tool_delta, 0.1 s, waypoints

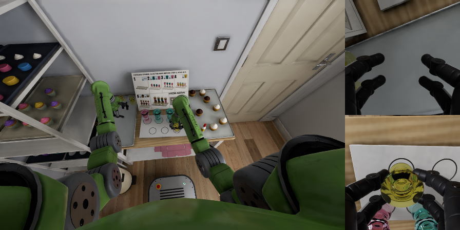R 34 722 379, -5 100 -1, -99 -5 -9, 30, tips 18 -25 146, 18 21 146, -18 20 146, -18 -23 146. L -358 683 471, 10 99 10, -28 12 -95, 51, tips 19 34 146, 18 -34 147, -18 -34 146, -18 34 146. Base. Camera 796, 0 84 55, 100 0 0

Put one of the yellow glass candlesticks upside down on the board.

R500501501500500500485t500509498i501488497m501490497r501514496 L500500500500500500499t500500500i500500500m500500500r500500500 B500500500
